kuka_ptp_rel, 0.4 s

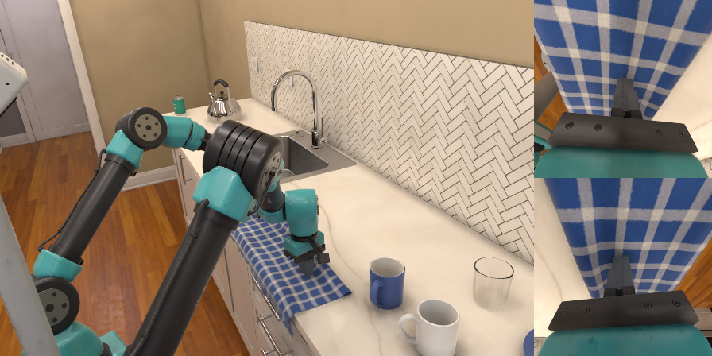R joints -24 42 107 -28 43 143, 589 -50 924, 0 0 -100, -99 12 0, 0. L joints 1 44 84 -25 54 85, 712 325 924, 1 1 -100, 94 -33 0, 0. Camera -72 -760 1639, 56 71 -42, 76 -65 -9

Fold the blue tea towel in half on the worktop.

R: PTP_REL {A1 0.98, A2 0.98, A3 -2.77, A4 0.51, A5 1.34, A6 -1.86}
L: PTP_REL {A1 -0.42, A2 2.01, A3 -3.88, A4 0.60, A5 1.82, A6 -0.60}
